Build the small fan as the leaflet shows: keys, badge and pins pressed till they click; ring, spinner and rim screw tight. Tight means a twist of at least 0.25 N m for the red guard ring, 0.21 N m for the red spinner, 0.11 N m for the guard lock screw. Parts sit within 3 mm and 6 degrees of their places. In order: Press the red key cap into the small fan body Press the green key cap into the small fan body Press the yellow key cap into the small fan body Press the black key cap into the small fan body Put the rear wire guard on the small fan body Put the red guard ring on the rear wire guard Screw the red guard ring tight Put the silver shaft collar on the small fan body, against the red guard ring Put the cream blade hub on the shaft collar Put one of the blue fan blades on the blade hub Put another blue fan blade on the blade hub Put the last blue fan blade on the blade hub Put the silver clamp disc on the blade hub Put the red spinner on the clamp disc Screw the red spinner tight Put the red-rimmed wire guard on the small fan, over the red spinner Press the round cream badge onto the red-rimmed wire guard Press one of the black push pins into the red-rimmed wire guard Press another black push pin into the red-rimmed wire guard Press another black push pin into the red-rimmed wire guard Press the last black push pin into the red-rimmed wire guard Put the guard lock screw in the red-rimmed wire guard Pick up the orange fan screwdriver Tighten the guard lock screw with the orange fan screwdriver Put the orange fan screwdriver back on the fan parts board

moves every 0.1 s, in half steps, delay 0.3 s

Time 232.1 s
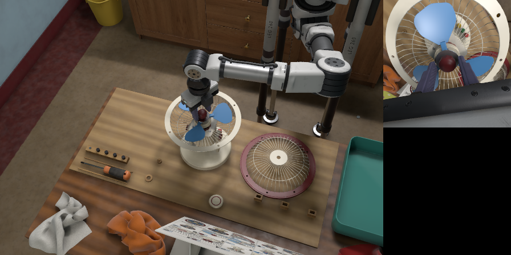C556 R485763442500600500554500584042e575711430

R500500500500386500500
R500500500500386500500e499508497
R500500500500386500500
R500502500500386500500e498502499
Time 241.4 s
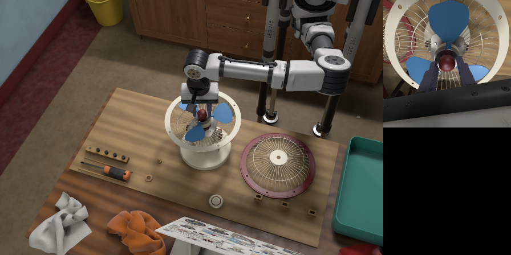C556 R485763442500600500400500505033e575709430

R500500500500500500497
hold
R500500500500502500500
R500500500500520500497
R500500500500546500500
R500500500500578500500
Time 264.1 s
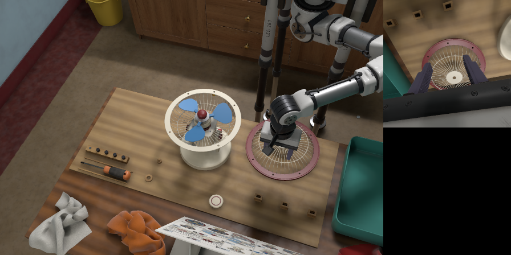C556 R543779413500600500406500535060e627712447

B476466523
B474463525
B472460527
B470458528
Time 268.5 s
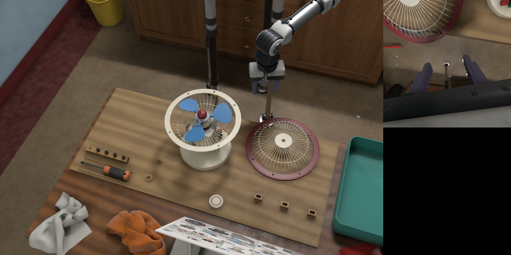C556 R539779475500600500400500498060e604712538

B497497502
B498497502
hold
B500499501
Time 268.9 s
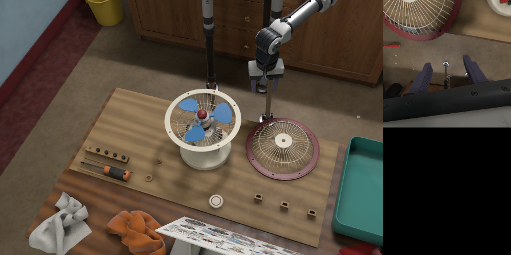C556 R539779476500600500400500497060e603712540

hold
B499499500
B499498500
B498498501
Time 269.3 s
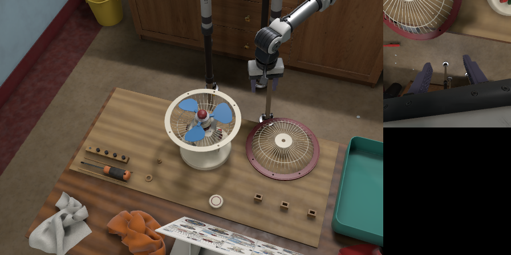C556 R539779477500600500400500496060e603712540

B498498502
B498497503
B498496503
B497496502
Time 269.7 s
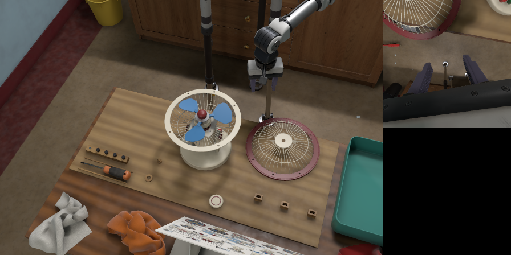C556 R539779478500600500400500496060e602712541

B497496502
B497496503
B497496503
B497496503
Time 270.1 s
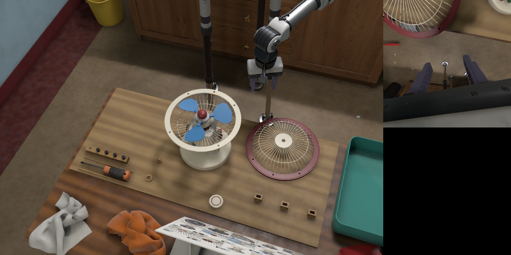C556 R538779479500600500400500495060e601712543

B497496503
B497497502
B498497502
B503503498
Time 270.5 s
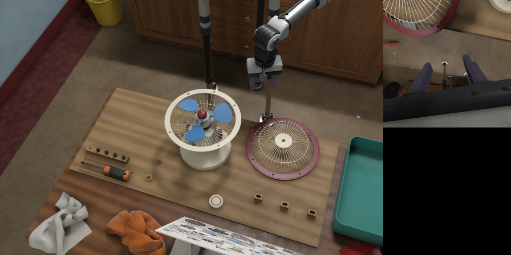C556 R538779480500600500400500494060e601712545

B508508494
B508508493
hold
hold
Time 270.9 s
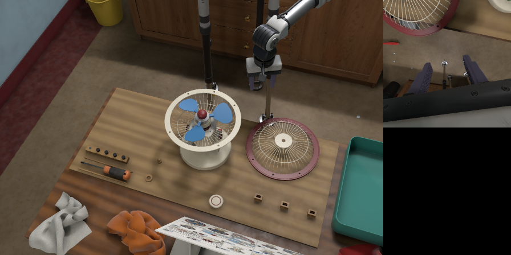C556 R538779479501600500400501495060e601712543

hold
hold
hold
hold
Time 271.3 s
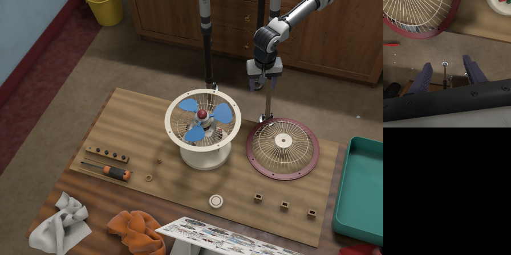C556 R538779478501600500400501496060e601712542

hold
hold
hold
hold
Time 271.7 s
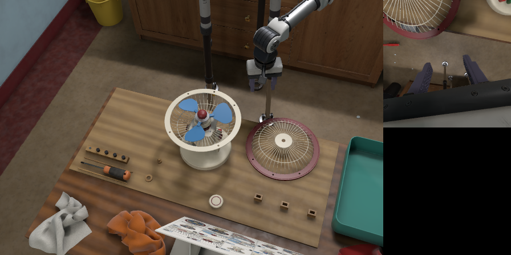C556 R538779478501600500400500496060e601712542

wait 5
B501502499
B503504498
B503504497
B503503497
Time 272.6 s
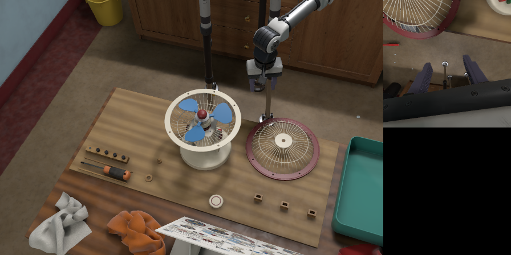C556 R538779478500600500400500496060e601712542

B499499501
R503502499498502499500
R510506495496506499500
R518514492493512495500
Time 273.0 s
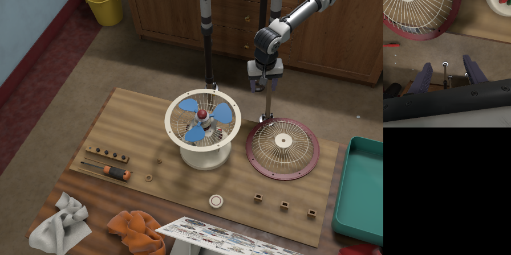C556 R538779476500600500400500496060e602712540

R527522484491516495500
R535526481488522491500
R542528479485530488500
R549534477482536485500
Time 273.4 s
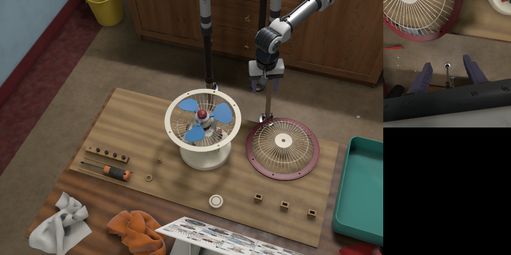C556 R541781476502600496400503502060e603714542

R554538475481542482500
R558538475480548480500
R561536473479552475500e526530535
R562536476479558469500e525534537
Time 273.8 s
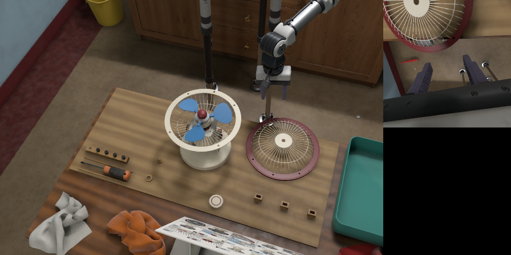C556 R550788471509598484404513524060e607718547

R560534477479562465500e523532541
R554530480478566460500e525534548
R546526479477570458500e526540552
R536522477475574459500e525540560
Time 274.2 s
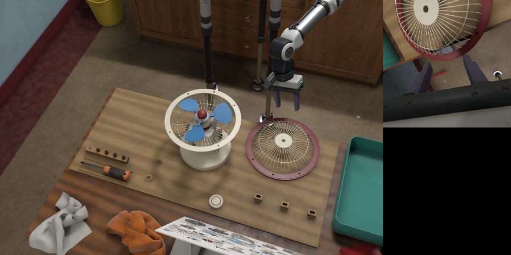C556 R565797465518590461430540560060e612724554

R523514472469572467500e520534563
R508504471465564481500e518526566
R498496476464554493500e512524560
R493492485466548500500e509522557
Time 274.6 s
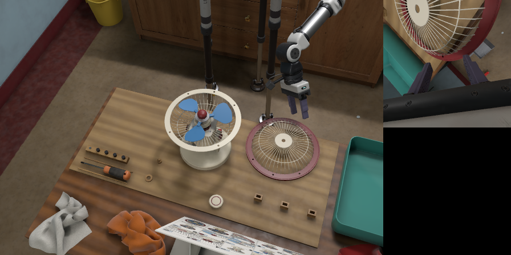C556 R572801460517578439476563574060e617732566

R491484490465544502500e509522557
R493472495462540505500e506532558
R498464499460534511500
R502462505461530513500e501560562
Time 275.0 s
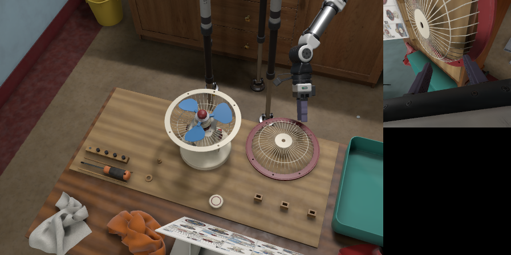C556 R572800456493559419507581558060e619736578

R505460510465526513500e497552554
R506474519472524511500e493558549
R507488526478524507500e490562545
R507504534486524503500e487560542
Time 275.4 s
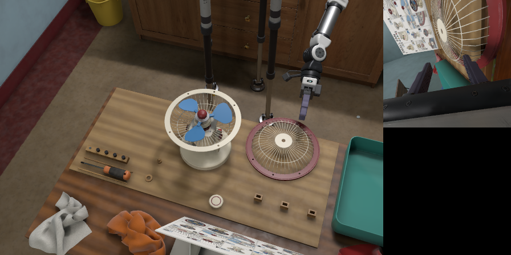C556 R572793456469533411512594531060e620747590

R508512537491520501500e486552539
R508520537496518499500e485548535
R509524533501516498500e485544529
R514526526504512500500e485538522
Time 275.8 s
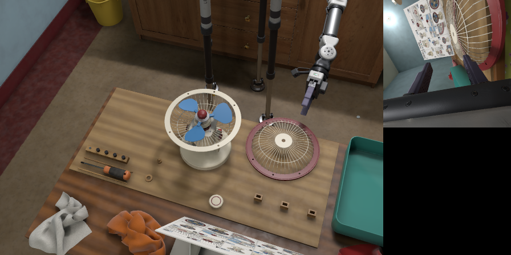C556 R573791463451519415512598515060e617759600

R515524523506508500500e487532519
R517522517506504500500e488528515
R515518512504502500500e490526511
R512514509504500500500e491520507
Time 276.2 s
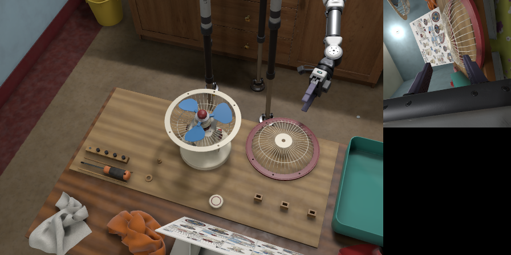C556 R575796469444521420514598515060e614767605

R509510505504500501500e493512506
R505506504e497506501
Re500502500
hold
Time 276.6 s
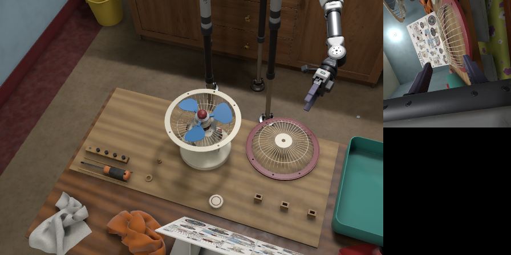C556 R578800472443524421514597519060e612771607

hold
hold
R497506497497500503464
R495516496492500505500
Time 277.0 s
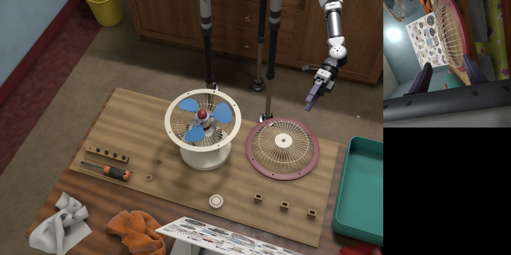C556 R579800472443524421514597519060e612772607

R495530492483500511500
R493542489477500517500
R490550488471500521500
R488552487471500521500
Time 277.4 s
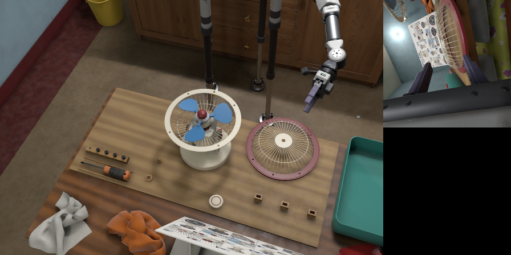C556 R578803471442516420510599513055e608781607

R487544484474500518500
R487532484480500514500
R483516481488500509500
R485502477
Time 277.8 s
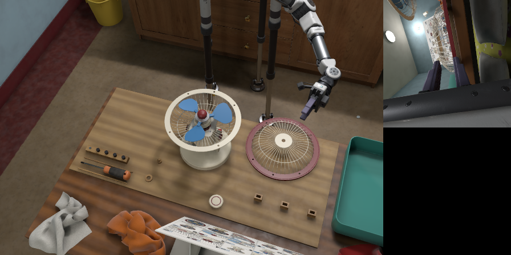C556 R576814468441491420495600492024e591805603

R483498477
R486496480
R487496483
R490496486
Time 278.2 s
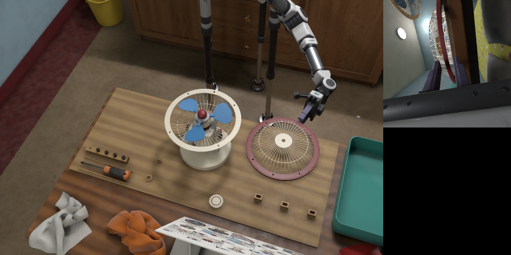C556 R572816463442484420491599487024e587810598

hold
R499500497
hold
R500500500500500500476
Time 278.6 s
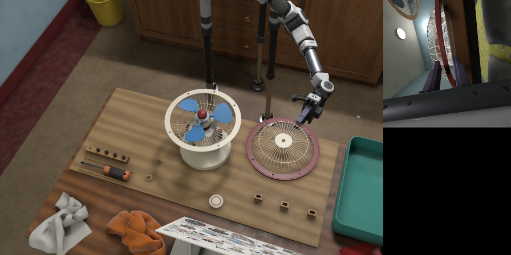C556 R570815461442485420491599487024e587810595

hold
hold
hold
hold
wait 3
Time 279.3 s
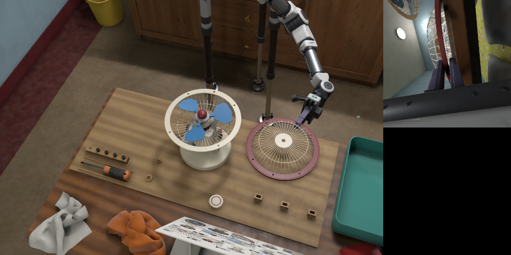C556 R570815461442485420491599487008e587810595

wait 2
R500488500
R500474500
R503460499
R504454500
R506450502
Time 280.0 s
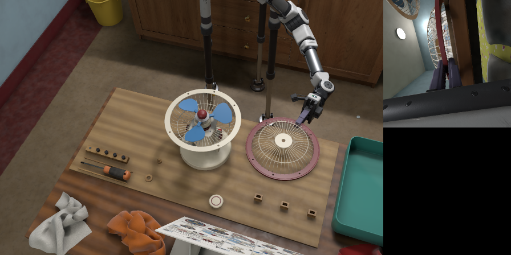C556 R570812461442485420491599488008e589809596

R504442501
R504426501497500503500
R502410501
R504402500
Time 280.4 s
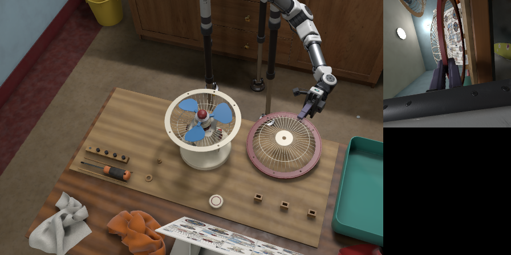C556 R571802461442485420492599488008e593804597

R504398500
R504396500
R504396500
R504396500
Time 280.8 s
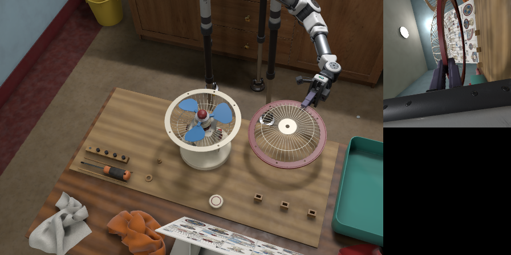C556 R572779461442484420491599487008e601796598

R497398501
R470410502
R440428501
R416454503
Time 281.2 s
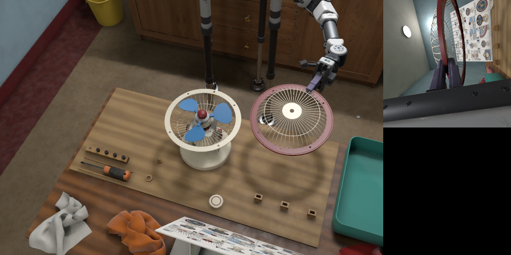C556 R572760461442484420491599487008e609783597

R404476505
R398490505
R398496505
R398500505
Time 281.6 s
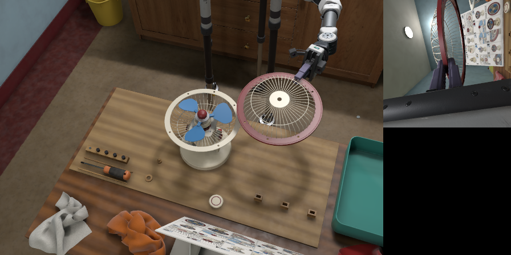C556 R556749461442484420491599487008e613774594

R398500505
R398498505
R396498504
R396496504
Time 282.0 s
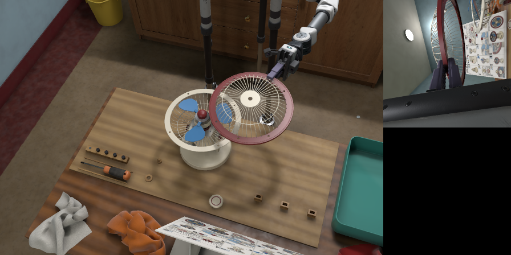C556 R534749462442484420490599487008e615770586

R398498505e495464411
R411504504e488474417
R427510503e482498432
R452520504e481522459
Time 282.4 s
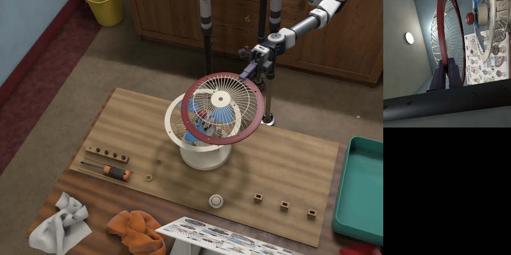C556 R510749463442484420491599487008e615762569

R471530502e485536484
R489532502e489538500
R496528500e491536507
R500516500e495524507
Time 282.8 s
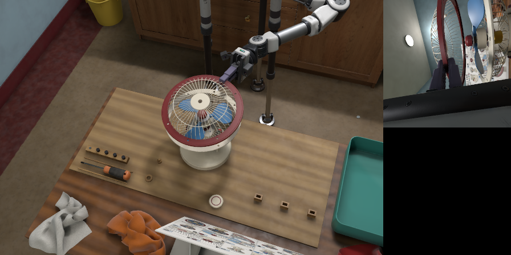C556 R501753464442484420491599487008e612764559

Re497512503
Re499504502
Re499504502
Re499506502
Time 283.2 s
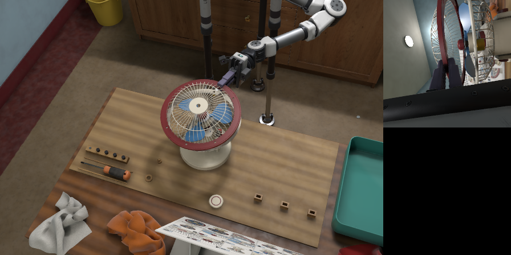C556 R500757464442484420491599487008e611769559

Re499506502
R502500501
R505502504
R511502506
R511506504
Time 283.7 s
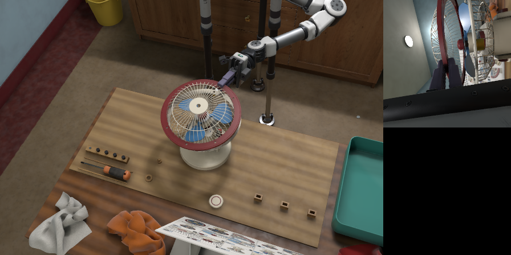C556 R501757464442484420491599487008e611768560

R508510503
R504514501
R502516501
R500514500
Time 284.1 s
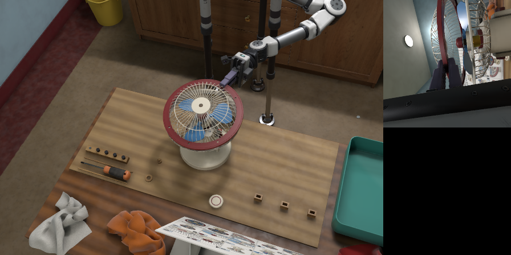C556 R503759465442484420491599487008e611770563

R500512500
hold
hold
R500500500503500499500
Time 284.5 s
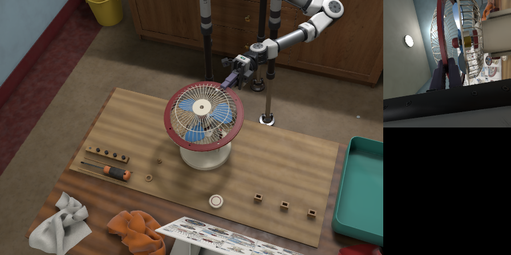C556 R503761465442483420490599486008e610775565

hold
hold
hold
R501500503
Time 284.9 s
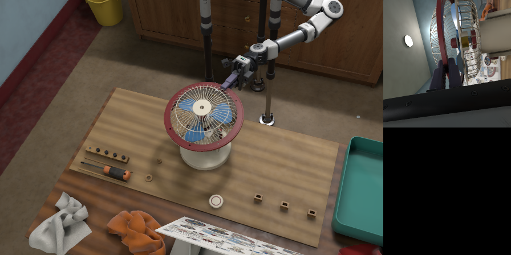C556 R503762465442484420491599487008e610774564

R502500505
R504500506
hold
R503500503
hold
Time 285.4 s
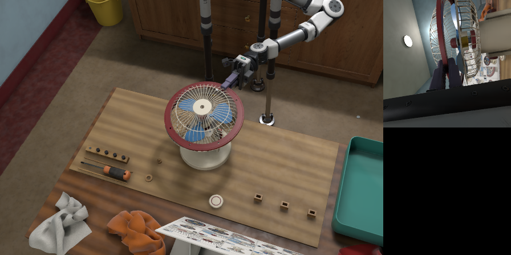C556 R503762466442484420491599488008e611774566

hold
R502500501
hold
R501500503
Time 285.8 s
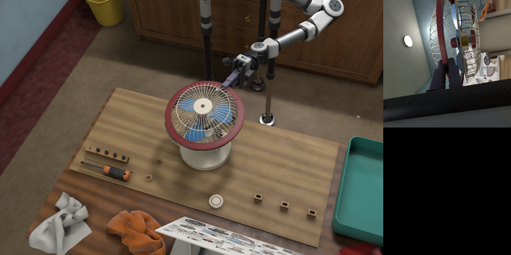C556 R504762466442484420491599488008e611774566

R501502503
R501504503
R502506501
R502506501
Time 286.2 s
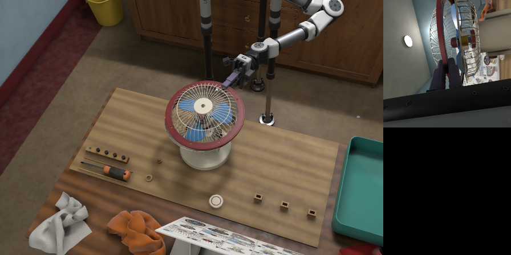C556 R504762467442484420491599487008e611774567

R502506501
R499506502
R499506502
R501506503
